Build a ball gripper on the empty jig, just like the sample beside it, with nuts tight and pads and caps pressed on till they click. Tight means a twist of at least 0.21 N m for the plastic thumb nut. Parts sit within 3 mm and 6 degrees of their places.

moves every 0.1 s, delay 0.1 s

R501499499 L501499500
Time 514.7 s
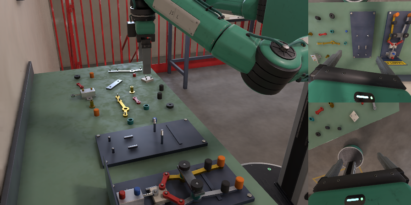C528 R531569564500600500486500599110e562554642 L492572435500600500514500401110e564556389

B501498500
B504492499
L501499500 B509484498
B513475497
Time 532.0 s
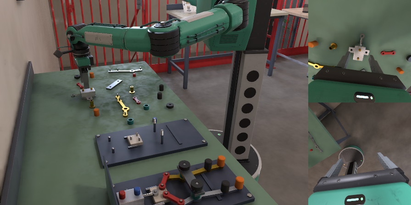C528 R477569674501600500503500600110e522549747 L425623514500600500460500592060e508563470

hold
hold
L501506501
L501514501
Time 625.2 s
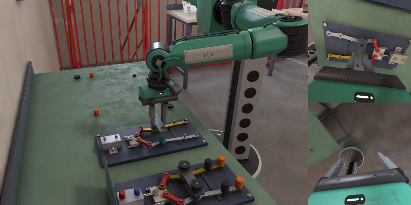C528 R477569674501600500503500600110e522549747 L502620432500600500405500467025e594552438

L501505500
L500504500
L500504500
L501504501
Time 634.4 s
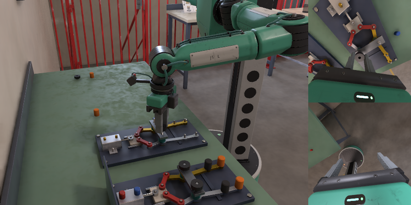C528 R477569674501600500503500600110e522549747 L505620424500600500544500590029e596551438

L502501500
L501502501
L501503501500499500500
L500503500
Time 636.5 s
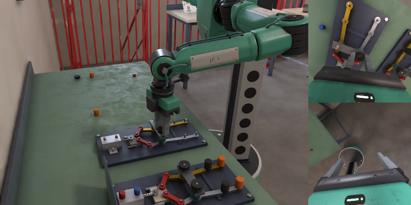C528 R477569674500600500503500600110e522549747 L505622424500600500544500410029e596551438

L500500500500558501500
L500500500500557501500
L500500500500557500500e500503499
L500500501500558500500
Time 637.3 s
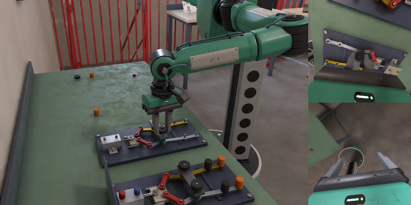C528 R477569674500600500503500600110e522549747 L505622424500600500405500468029e596551438

L500500501500558500500
L501500501500557500500
L501500500500556500500e500503499
L501500500500557500500
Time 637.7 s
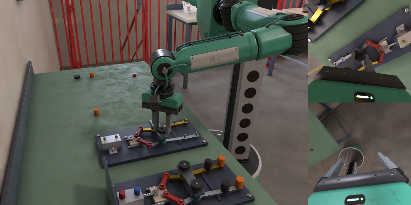C528 R477569674501600500503500600110e522549747 L505622424500600500414500550029e596551438

L501500501500553500500
L501500501500534500500
hold
L501500500500502500500
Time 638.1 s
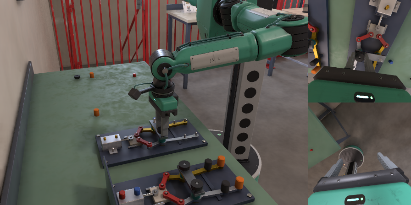C528 R477569674501600500503500600110e522549747 L505622424500600500467500594029e596551438

hold
hold
L501500500500500500515
L501500500500499500508
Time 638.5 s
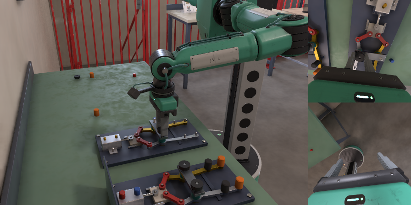C528 R477569674501600500503500600110e522550747 L505622424500600500469500595029e596551438

L501500501500495500500
L501499501500475500500
L500498501500453500500
L500498501500442500500
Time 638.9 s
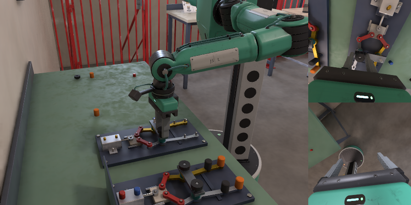C528 R477569674501600500503500600110e522550747 L505623424500600500455500589037e596551438

L501498501500441500500
Re498500499 L501498501500441500500e500503500
L501499501500441500500
L500499501500441500500
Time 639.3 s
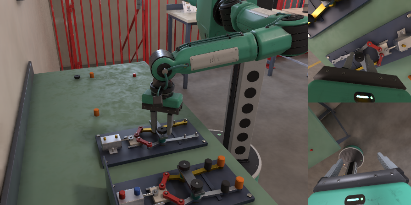C528 R477569674501600500503500600110e522550747 L505623424500600500402500522037e596552438

L501499501500441500500
L501499501500441500500
L501499500500441500500
L501499500500440500500
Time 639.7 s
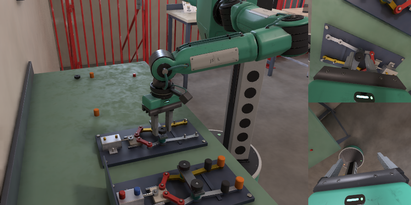C528 R477569674501600500503500600110e522550747 L505623424500600500429500430037e596551438

L501498501500440500500
L501498501500440500500
L501499501500441500500
L501499501500440500500
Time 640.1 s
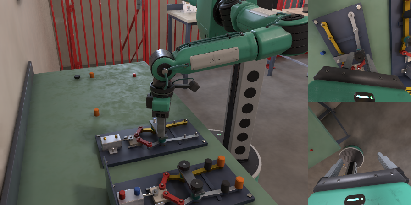C528 R477569674501600500503500600110e522550747 L505623424500600500499500400037e596551438

L501499501500441500500
L501499501500440500500
L501499501500440500500
L501499501500440500500
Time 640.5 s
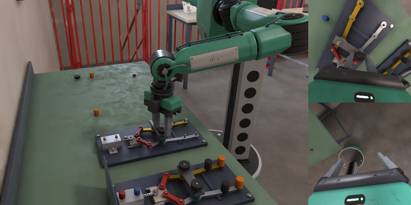C528 R477569674501600500503500600110e522550747 L505623424500600500577500436037e595550438

L501499500500440500500
L501499501500441500500
L501499501500441501500
L501499501500441501500
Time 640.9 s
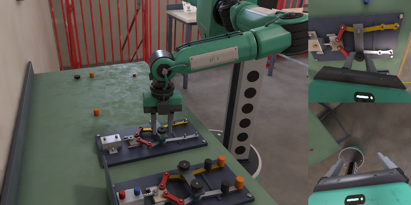C528 R477569674501600500503500600110e522550747 L505623424500600500595500531037e595550438

L501499501500440500500
L501498501500441500500
L501498500500445500500
L501499500500466500500
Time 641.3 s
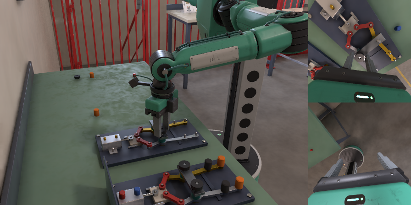C528 R477569674501600500503500600110e522550747 L505623424500600500536500593037e595549438

L501499501500488500500
hold
L501499501499500500500
hold
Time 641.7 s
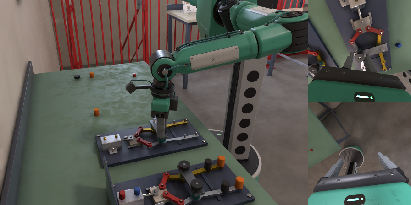C528 R477569674501600500503500600110e522550747 L505623424500600501516500599037e595549438

L501499501500500500500
L501499501500500500463
hold
hold
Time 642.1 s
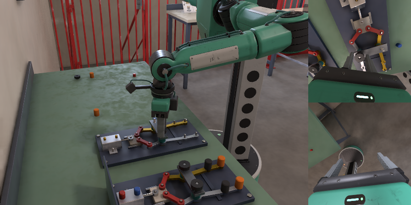C528 R477569674501600500503500600110e522550747 L505623424500600500516500599029e595549438

hold
L501498500500504500500
L501498500500525500500
L501498500500547500500
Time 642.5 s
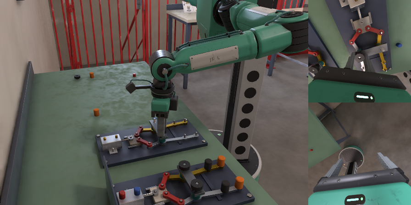C528 R477569674501600500503500600110e522550747 L505623424500600500518500598029e595549438

L501498501500558500500
L501498501500559500500
L501498501500559500500
L501498500500559500500
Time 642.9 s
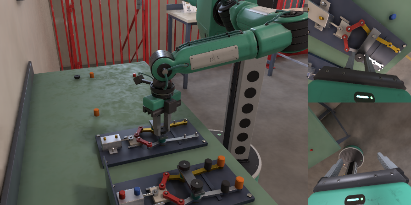C528 R477569674501600500503500600110e522550747 L505623424500600500588500547029e595549438

L501498500500559500500
L501498500500560500500
L500498500500560500500
L500498500500560500500e498505499
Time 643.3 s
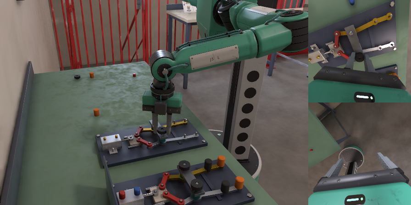C528 R477569674501600500503500600110e522550747 L505623424500600500596500472029e595548438

L500498500500560500500
L500498500500560500500
L500498500499559500500
L500498500499559500500
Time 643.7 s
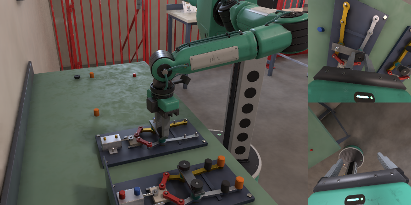C528 R477569674501600500503500600110e522550747 L505623424500600500538500407029e595549438

L500498500500560500500
L500498501500560501500
L500498501500559501500
L500498501500559500500
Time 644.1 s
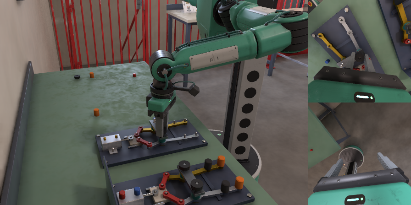C528 R477569674501600500503500600110e522550747 L505623424500600500452500412029e595549438

L500497501500559500500
L500497501500559500500e500505499
L500497501500560500500
L500497501500560500500
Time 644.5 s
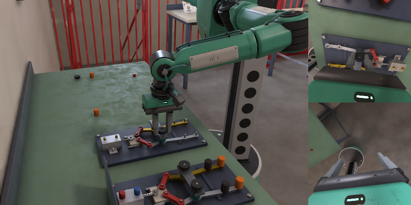C528 R477569674501600500503500600110e522550747 L505623424500600500402500482029e595549438

L500498501500559500500
L500498501500559500500
L500498501500560500500
L500497501500556500500
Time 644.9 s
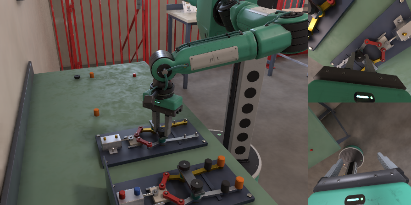C528 R477569674501600500503500600110e522550747 L505623424500600500432500573029e595549438

L500497501500535500500
L500497501500513500500
hold
hold
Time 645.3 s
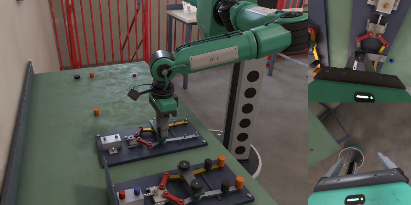C528 R477569674501600500503500600110e522550747 L505623424500600500468500595029e595549438

L500497501500500501515
L500497501500500501508
L501498501500499500500
hold
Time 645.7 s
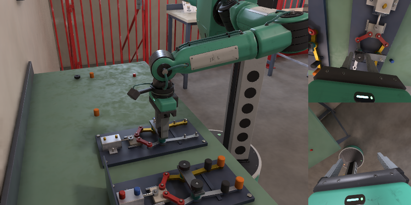C528 R477569674501600500503500600110e522550747 L504623424499600500469500595036e595549438

L501499501500496500500
L501499501500475500500
L501499501500453500500
L501499500500443500500
